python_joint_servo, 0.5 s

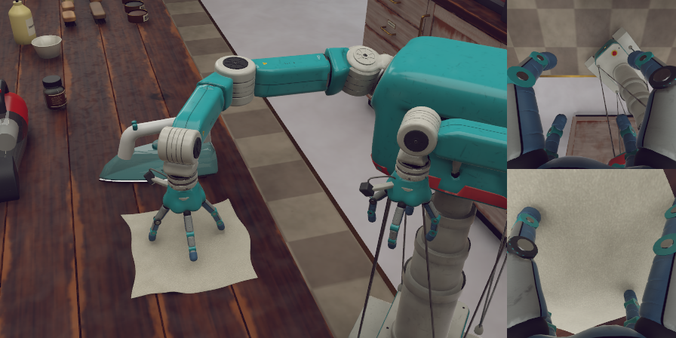R joints 77 66 -70 65 -86 89 63, 557 -454 15, -1 0 -100, -67 74 1, 126, tips 0 -73 123, 94 0 110, 0 72 123, -94 0 110. L joints 104 20 -73 82 -78 92 -6, 416 -44 90, 0 0 -100, 0 -100 0, 99, tips 0 57 124, 55 0 124, 0 -55 124, -55 0 124. Torso joints 385. Camera 1320 116 819, -73 -39 -57, -48 88 0
right.servo_j([1.349, 1.159, -1.222, 1.134, -1.498, 1.559, 1.093])
right.gripper.move(0.126)
right.move_thumb(0.000, -0.073, 0.123)
right.move_index(0.094, 0.000, 0.110)
right.move_middle(0.000, 0.072, 0.123)
right.move_ring(-0.094, 0.000, 0.110)
left.servo_j([1.821, 0.352, -1.274, 1.431, -1.365, 1.600, -0.112])
left.gripper.move(0.099)
left.move_thumb(0.000, 0.057, 0.124)
left.move_index(0.055, 0.000, 0.124)
left.move_middle(0.000, -0.055, 0.124)
left.move_ring(-0.055, 0.000, 0.124)
torso.move(0.385)

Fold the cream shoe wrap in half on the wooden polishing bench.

right.servo_j([1.310, 1.135, -1.230, 1.114, -1.509, 1.514, 1.084])
right.move_index(0.096, 0.000, 0.108)
right.move_ring(-0.096, 0.000, 0.108)
left.servo_j([1.821, 0.344, -1.276, 1.413, -1.365, 1.602, -0.123])
left.gripper.move(0.065)
left.move_thumb(0.000, 0.043, 0.124)
left.move_index(0.033, 0.000, 0.124)
left.move_middle(0.000, -0.033, 0.124)
left.move_ring(-0.033, 0.000, 0.124)
